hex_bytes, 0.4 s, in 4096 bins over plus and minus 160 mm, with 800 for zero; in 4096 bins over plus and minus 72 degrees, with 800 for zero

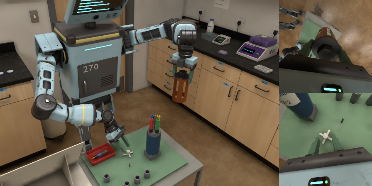R -46 917 931, 55 79 -28, -45 0 -90, 38. L 229 534 1028, 1 100 0, 80 0 -61, 75. Base. Camera 978, 2 52 85, 100 -3 0

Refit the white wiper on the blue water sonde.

7FB808934800800800A88800800800800800800704800800800
